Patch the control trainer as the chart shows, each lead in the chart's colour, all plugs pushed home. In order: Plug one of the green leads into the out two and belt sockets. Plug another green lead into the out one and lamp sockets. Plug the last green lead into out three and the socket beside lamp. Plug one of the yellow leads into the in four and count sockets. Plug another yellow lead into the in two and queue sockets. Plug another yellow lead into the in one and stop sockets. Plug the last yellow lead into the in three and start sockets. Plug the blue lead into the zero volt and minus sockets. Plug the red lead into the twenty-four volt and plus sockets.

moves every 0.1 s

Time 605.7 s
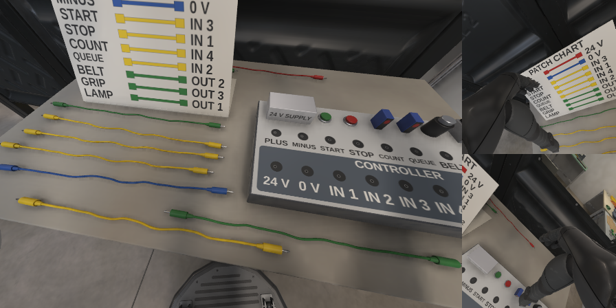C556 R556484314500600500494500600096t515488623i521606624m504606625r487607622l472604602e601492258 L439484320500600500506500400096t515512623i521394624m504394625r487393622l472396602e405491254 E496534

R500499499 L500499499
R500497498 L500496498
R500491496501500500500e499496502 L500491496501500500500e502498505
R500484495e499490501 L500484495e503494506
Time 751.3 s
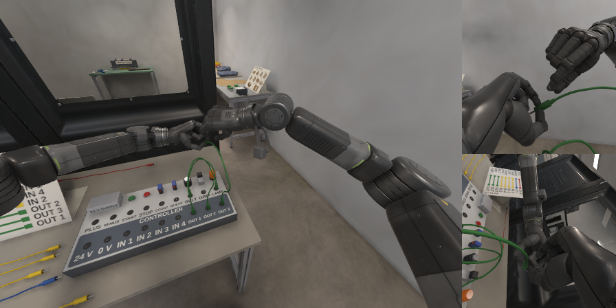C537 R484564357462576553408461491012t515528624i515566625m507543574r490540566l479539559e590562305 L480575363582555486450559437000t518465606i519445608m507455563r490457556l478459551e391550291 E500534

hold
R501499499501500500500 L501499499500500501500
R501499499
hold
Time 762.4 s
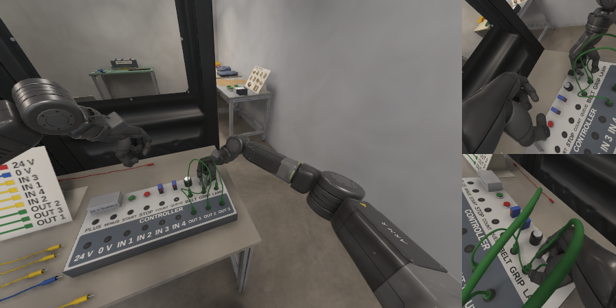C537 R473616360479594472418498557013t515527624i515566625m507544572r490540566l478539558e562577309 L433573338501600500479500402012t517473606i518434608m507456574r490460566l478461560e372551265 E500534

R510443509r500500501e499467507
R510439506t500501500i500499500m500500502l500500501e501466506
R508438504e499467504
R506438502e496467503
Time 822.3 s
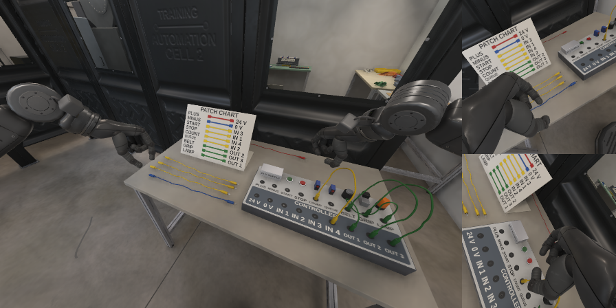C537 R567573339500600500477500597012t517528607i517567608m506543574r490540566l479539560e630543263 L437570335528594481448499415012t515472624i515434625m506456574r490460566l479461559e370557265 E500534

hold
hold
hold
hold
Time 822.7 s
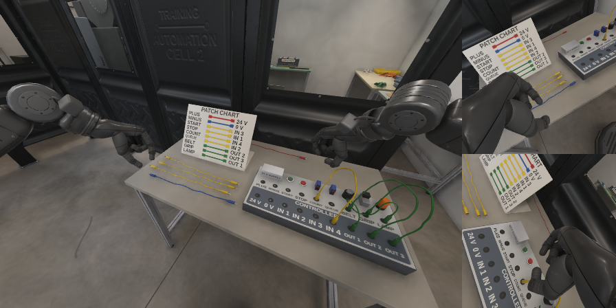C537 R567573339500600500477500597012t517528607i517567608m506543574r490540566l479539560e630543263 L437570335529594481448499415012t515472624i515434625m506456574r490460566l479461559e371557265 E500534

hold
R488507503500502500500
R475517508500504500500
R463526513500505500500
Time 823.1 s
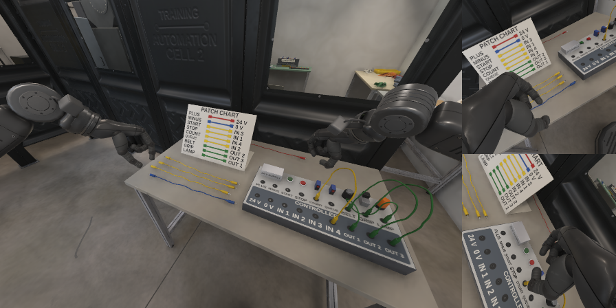C537 R563576341500600500480500598012t517528607i517567608m506543574r490540566l479539560e628542267 L437570335529594482448499415012t515472624i515434625m506456574r490460566l479461559e371557265 E500534

R457530516500506500500
R455532516500506500500
R455532515500506500500e469500541
R454532515501507500500e466501541
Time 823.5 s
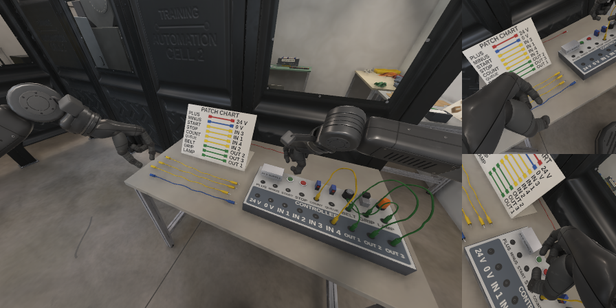C537 R549586346500600500486500599012t517528607i517567608m506543574r490540566l479539560e618542282 L438570335529594481448499415012t515472624i515434625m506456574r490460566l479461559e371557265 E500534

R455531515501507500500e461504539
R455532515501507500500e458508539
R455531516500506500500e457512536
R455532515500506500500e453514534
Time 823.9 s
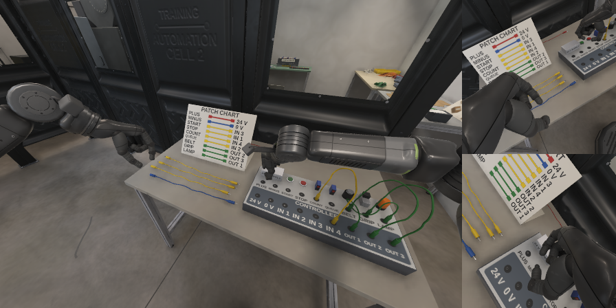C537 R529601353500600500496500600012t517528607i517567608m506543574r490540566l479539560e603545297 L438571335529594481448499415012t515472624i515434625m506456574r490460566l479461559e371557265 E500534

R455531515500507500500e452514530
R455532515501507500500e452517526
R455532515501507500500e449519523
R456534515501506500500e448521519
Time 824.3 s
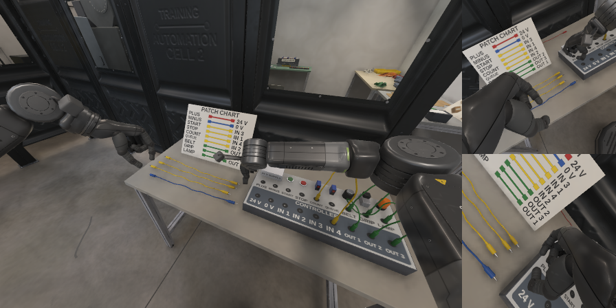C537 R513612358500600499504501600012t517528607i517567608m506543574r490540566l479539560e584551307 L438571335529594481448499415012t515472624i515434625m506456574r490460566l479461559e371557265 E500534

R459534515501506501500e450522514
R465539513501505501500e453526510
R472543509501504500500
R484540505501503500500
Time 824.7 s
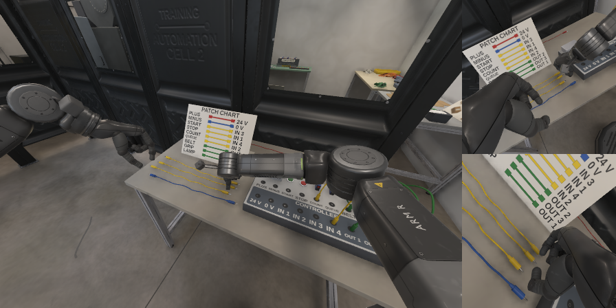C537 R497629364501600499513501599012t517528607i517567608m506543574r490540566l479539560e566561311 L438571335529594481448499415012t515472624i515434625m506456574r490460566l479461559e371557265 E500534

R494532502
R500519500
hold
hold
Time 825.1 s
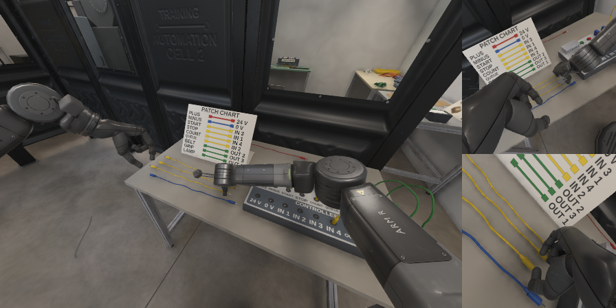C537 R495638365500600500514500599012t517528607i517567608m506543574r490540566l479539560e562567311 L438571335529594481448499415012t515472624i515434625m506456574r490460566l479461559e371557265 E500534

R501499499
hold
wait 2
R502499499
hold
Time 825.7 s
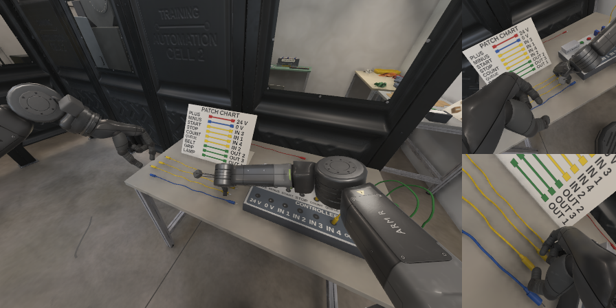C537 R495638365500600500514500599012t517528607i517567608m506543574r490540566l479539560e562567311 L438571335529594481448499415012t515472624i515434625m506456574r490460566l479461559e371557265 E500534

hold
hold
R502507500500499500500
R503515500
R503520499e498509499
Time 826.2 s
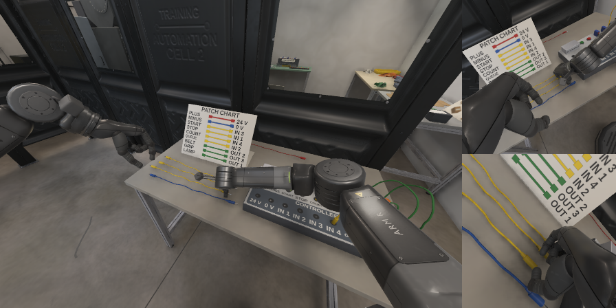C537 R495642365500600500513500599012t517528607i517567608m506543574r490540566l479539560e563569311 L438571335529594481448499415012t515472624i515434625m506456574r490460566l479461559e371557265 E500534

R502517499
R501510499
R501503499
hold
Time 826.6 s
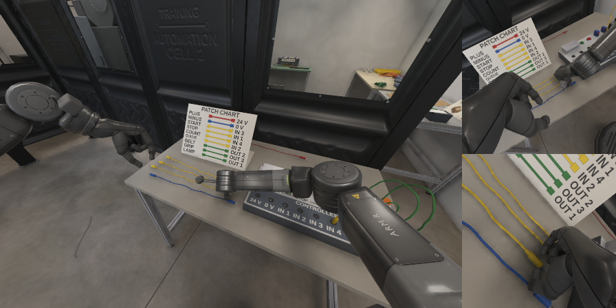C537 R496645365500600500513500599012t517528607i517566607m506543574r490540566l479539560e562570311 L438570335529594481448499415012t515472624i515434625m506456574r490460566l479461559e371557265 E500534

hold
hold
Ri500500501
R501500499
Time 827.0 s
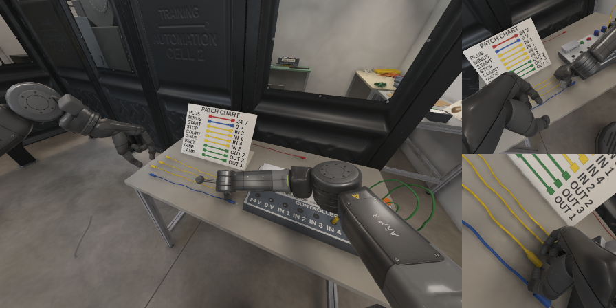C537 R496645365500600501513499599012t517528607i517566608m506543574r490540566l479539560e562570311 L438570335529594481448499415012t515472624i515434625m506456574r490460566l479461559e371557265 E500534

hold
hold
hold
hold
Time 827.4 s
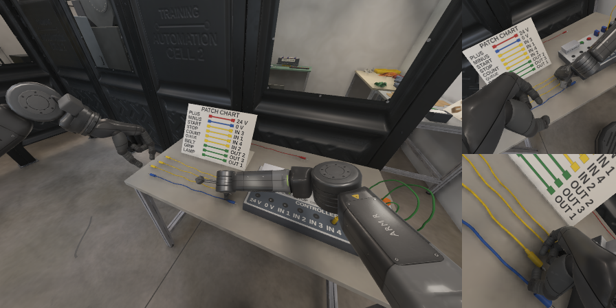C537 R496646365500600500513500599012t517528607i517566608m506543574r490540566l479539560e562570311 L438570335529594481448499415012t515472624i515434625m506456574r490460566l479461559e371557265 E500534

hold
Rt500505500i500495500
hold
Ri501494500
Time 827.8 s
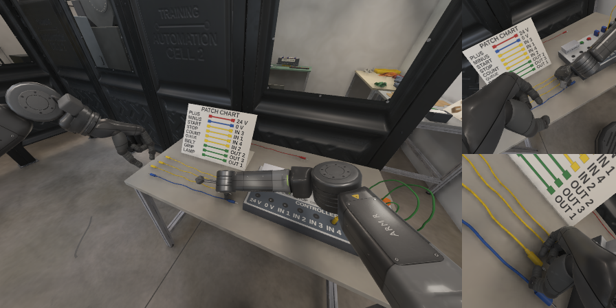C537 R496646365500600500513500599006t517532607i518562608m506543574r490540566l479539560e562570311 L438570335529594481448499415012t515472624i515434625m506456574r490460566l479461559e371557265 E500534

Ri501494499
Ri501494500
Rt500501500i500495500
Rt500503500
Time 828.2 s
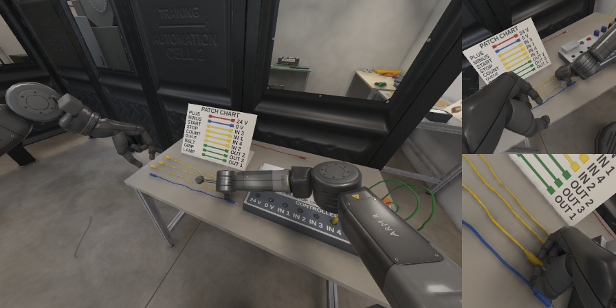C537 R496645365500600500513500599002t517533607i518557608m506543574r490540566l479539560e562570311 L438570335529594481448499415012t515472624i515434625m506456574r490460566l479461559e371557265 E500534

R501499499t500500499i500499499
R501500499t501503497i501497497m500500498r500500498l500500498
Rm500500497r500500497l501500497
R501501499t501504498i501496498m500500497
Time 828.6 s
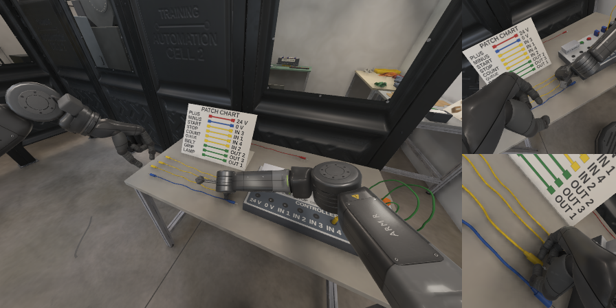C537 R496646365500600500513500599002t518533606i519557607m507544572r490540564l479539557e562570311 L438570335529594481448499415012t515472624i515434625m506456574r490460566l479461559e371557265 E500534

Rm500500497r500500497l501501497
R501501499m500500497r500500497
Rm500500497l500500498
Rm500500497r500500497l500500498
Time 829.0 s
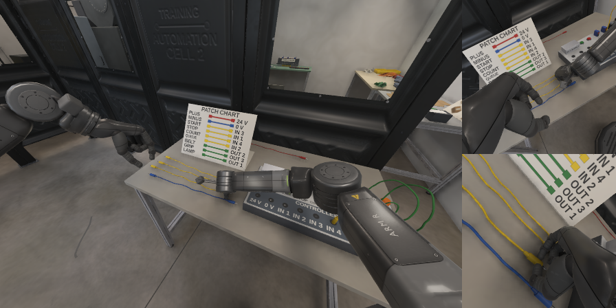C537 R496646365500600500513500599002t518534606i519557607m507544568r490540561l479540555e562571311 L438570335529594481448499415012t515472624i515434625m506456574r490460566l479461559e371557265 E500534

hold
Rt499503498m500500497r500501498l500501498
hold
hold
R501497499t500505498i501494498m500501500r500501499 L501499499501502500500t500503500i500497500
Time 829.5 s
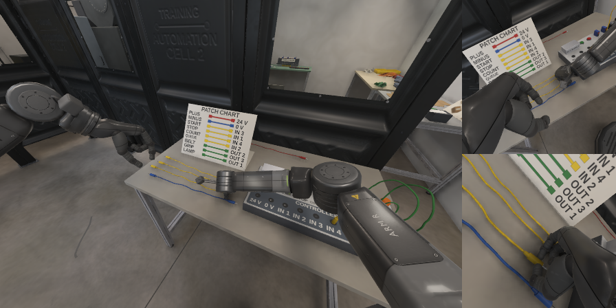C537 R496646365500600500513500599001t518534606i519557607m507544565r490541559l479541553e562571311 L438570335529594481448499415012t515472624i515434625m506456574r490460566l479461559e371557265 E500534

R501494499t501510495i502490495 L501499499501503500500
R501490499t501515491i502485491m500501500l500501500 L501499499500501500500
R501488499m500500499r499501499l500501499 L501498499499498500500
R501484499t502516491i501485491m500500498r499501498
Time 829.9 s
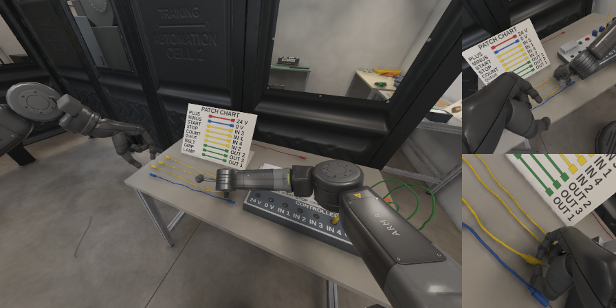C537 R496643365500600500513500599001t517534607i521556608m507545565r490542558l478541552e562569311 L438570335529594481447499415016t515475624i516431625m506456574r490460566l479461559e371557265 E500534

R501482499
R502479498l500500499
R503478498500498501500t503517490r500501499
R504476499503492503500e518485499
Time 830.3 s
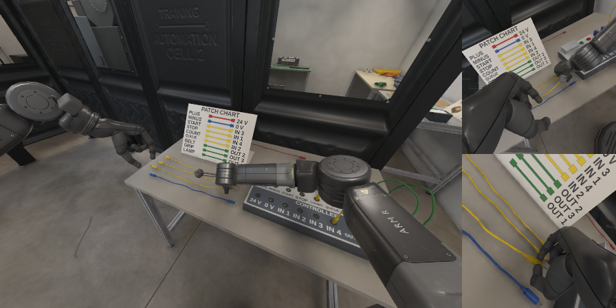C537 R496636364500600500512500599002t517533607i519556608m507545563r490543556l478542551e565566311 L438570335529594481448499415017t515475624i516431625m506456574r490460566l479461559e371557265 E500534

R506473500508484506500e530484497
R507470502511479508500
R507469501512476510500
R506467501513476510500
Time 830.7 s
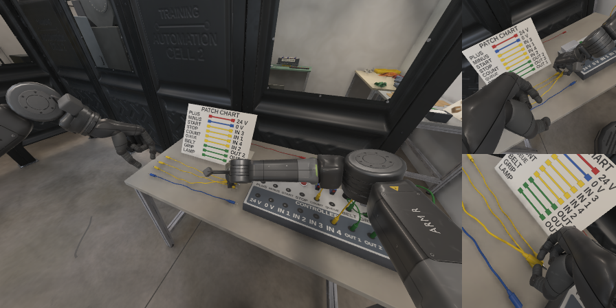C537 R497625366489599511488488599002t518533607i519556608m507545563r490543556l478542551e578560309 L438570335529594481448499415017t515475624i516431625m506456574r490460566l479461559e371557265 E500534

R505467500515476510500
R505466500517478510500e537497485
R505466499518478510500
R506465498520480510500
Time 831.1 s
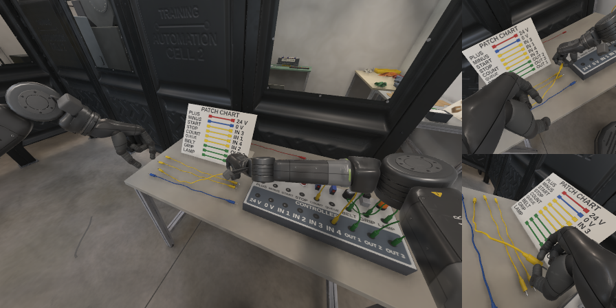C537 R498612367471592526463464585002t518533607i519556608m507545563r490543556l478542551e593559303 L438570335529594481448499415017t515475624i516431625m506456574r490460566l479461559e371557265 E500534

R506466497521482510500
R507466496522484510500
R507465496523485510500
R507464495524487511500
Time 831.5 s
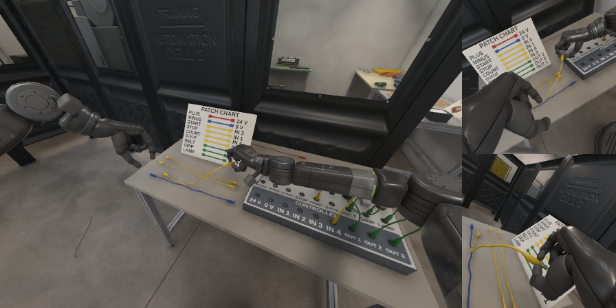C537 R499600366455580540452440565002t518533608i519556608m507545563r490543556l478542551e604567296 L438570335529594481448499415017t515475624i516431625m506456574r490460566l479461559e371557265 E500534

R507464494525488511500
R508464493526490511500
R509464493526491511500
R510464493526493512500
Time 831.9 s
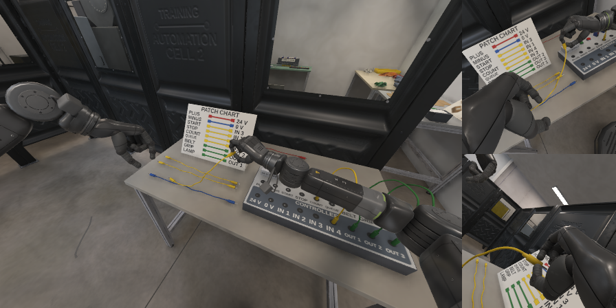C537 R501584364437553556455416529002t518533608i519556608m507545563r490543556l478542551e607585287 L437570335529594481448499415017t515475624i516431625m506456574r490460566l479461559e371557265 E500534

R509464493526494512500
R510465493526495513500
R510465493525495513500
R510467493525495513500
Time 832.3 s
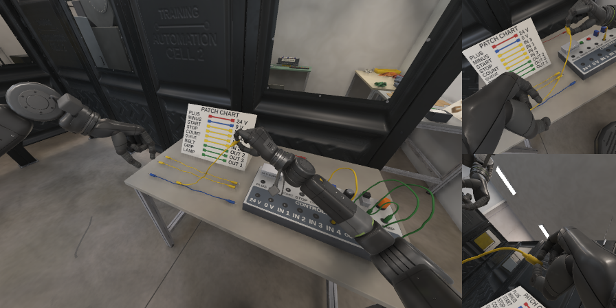C537 R504569362426522563468406494002t518533607i519555608m507545563r490543556l478542551e598606280 L437570335529594481448499415017t515475624i516431625m506456574r490460566l479461559e371557265 E500534

R509467493526495513500
R506466494526496513500e453523504
R504462496525496513500e454511512
R501462497523495511500e460500518
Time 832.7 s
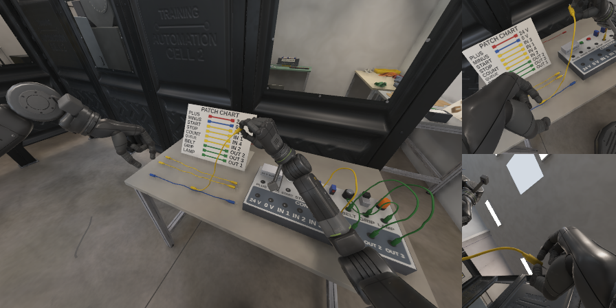C537 R507555360421488560484409461002t518533607i519555608m507545563r490543556l478542551e582615281 L438570335529594481448499415017t515475624i516431625m506456574r490460566l479461559e371557265 E500534

R501464497520495509500 L502501500
R501467498513497506500 L508511506
R501470498506499503500 L514523514500502500500
R502474498 L520534521500503500500
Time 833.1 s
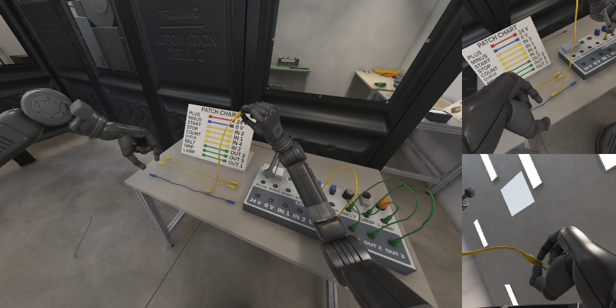C537 R507543359421470553494417444002t518533608i519555608m507545563r490543556l478542551e574612288 L439573337529594481448499415017t515475624i516431625m506456574r490460566l479461559e372559267 E500534

R500479500 L523540526501503500500
R494485504 L525544528501503500500
R485490510 L525545528501503500500
R477493515 L524545528501503500500
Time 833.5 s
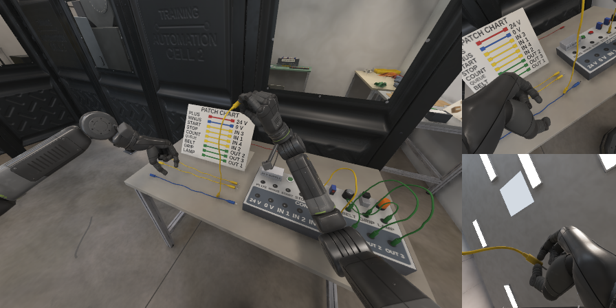C537 R505536360421470553494418444002t518533608i519555608m507545563r490543556l478542551e572608292 L447589347528594480444499417017t515475624i516431625m506456574r490460566l479461559e378565276 E500534

R472495518 L524544528501503500500e523516525
R469497520 L524544529501503500500
R469498520 L525544529501503500500
R472499518 L525543528501503500500
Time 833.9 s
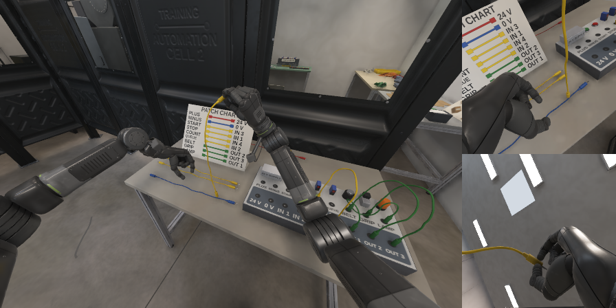C537 R492535369421470553494418444002t518533607i519555608m507545563r490543556l478542551e562603297 L457609360527594479440500420017t515475624i516431625m506456574r490460566l479461559e388572286 E500534

R476499515 L524542526501503500500
R481499512 L520535522501503500500
R487498509 L515526517
R493498505 L509515509
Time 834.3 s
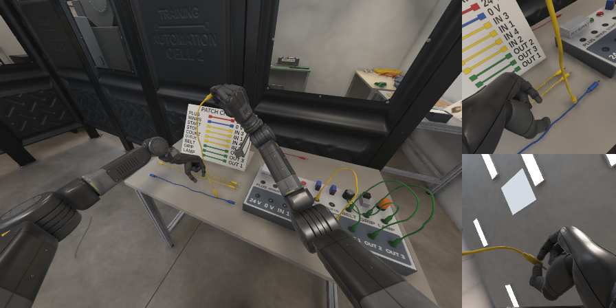C537 R484535374421470553494418444002t518533607i519555608m507545563r490543556l478542551e554598300 L464622368527594478437500423017t515475624i516431625m506456574r490460566l479461559e400579293 E500534

hold
hold
L501498499
hold
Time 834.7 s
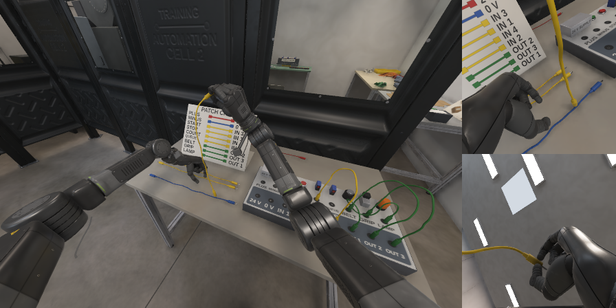C537 R483535375421470553494418444002t518533607i519555608m507545563r490543556l478542551e554597301 L466625370527594478437500423017t515475624i516431625m506456574r490460566l479461559e401580294 E500534

hold
hold
Rt501517489
hold
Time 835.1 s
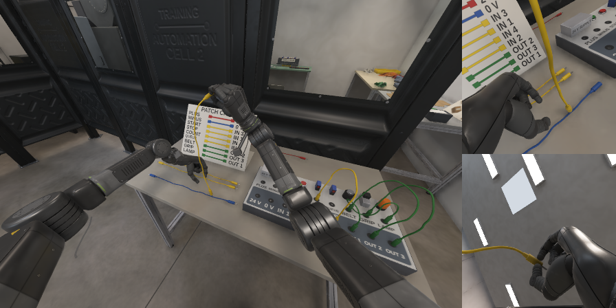C537 R483535375421470553494417444002t518533607i519555608m507545563r490543556l478542551e554597301 L466625370527594478437500423017t515475624i516431625m506456574r490460566l479461559e401580294 E500534

hold
hold
hold
hold
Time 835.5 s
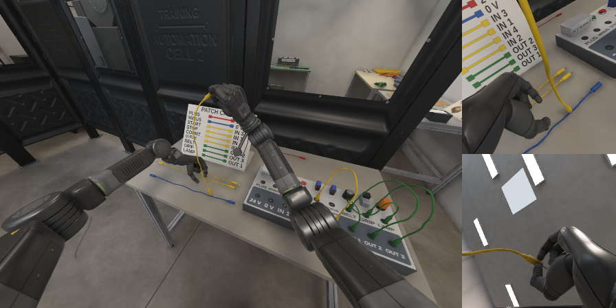C537 R483535375421470553494417444002t517534607i519556609m507545563r490543556l478542551e554597301 L466625370527594478437500423017t515475624i516431625m506456574r490460566l479461559e401580294 E500534

hold
hold
hold
hold
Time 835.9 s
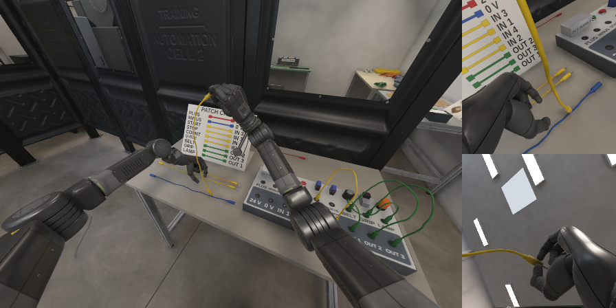C537 R483535375421470553494417444001t517534607i519556609m507545563r490543556l478542551e554597301 L466625370527594478437500423017t515475624i516431625m506456574r490460566l479461559e401580294 E500534

L500502496499495496500t500495500i500504500
L500505492498490491500
L499510488497485487500e481513481
L501510487496484485500t500497499i500503499
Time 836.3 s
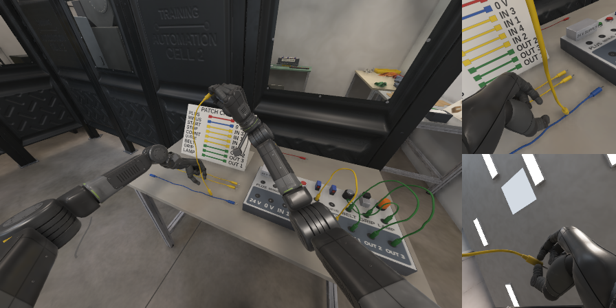C537 R483535375421470553494417444001t516534607i519556609m507545563r490543556l478542551e554597301 L466627368538590480446504416011t515471624i516434625m506456574r490460566l479461559e397583289 E500534

L505512486496484485500t501489497i501511497m500500498r500500498l500499499
L511513486497486487500t500499500i500501500m499500500r499500500l500500501
L517511487498490492500t501492498i501507498m500500498r500500499l500500499
L520506489t499506502i499495502m500500501r500500501l500500501
